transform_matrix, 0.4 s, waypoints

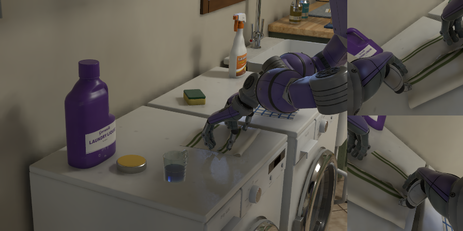R 365 -338 874, 1 -1 -100, 78 -62 2, 33, tips 15 23 124, 21 71 125, 4 70 125, -13 69 122. L 471 -204 875, 1 -2 -100, -78 62 -2, 33, tips 15 -22 124, 21 -71 125, 4 -70 125, -12 -68 122. Camera 1045 1272 1545, -26 -90 -35, -96 27 1
right matrix: 0.620 0.784 0.013 0.365 0.784 -0.620 -0.013 -0.338 -0.003 0.018 -1.000 0.874; gripper: 0.033; thumb: 0.015 0.023 0.124; index: 0.021 0.071 0.125; middle: 0.004 0.070 0.125; ring: -0.013 0.069 0.122
left matrix: -0.624 -0.781 0.007 0.471 -0.781 0.624 -0.015 -0.204 0.008 -0.015 -1.000 0.875; gripper: 0.033; thumb: 0.015 -0.022 0.124; index: 0.021 -0.071 0.125; middle: 0.004 -0.070 0.125; ring: -0.012 -0.068 0.122

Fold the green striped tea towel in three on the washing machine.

right matrix: 0.620 0.784 -0.028 0.410 0.784 -0.620 0.018 -0.386 -0.003 -0.034 -0.999 0.978; gripper: 0.032; middle: 0.004 0.071 0.125; ring: -0.012 0.071 0.121
left matrix: -0.624 -0.781 -0.028 0.527 -0.782 0.623 0.015 -0.237 0.006 0.031 -1.000 0.978; gripper: 0.031; thumb: 0.015 -0.023 0.124; index: 0.021 -0.070 0.125; ring: -0.012 -0.070 0.122
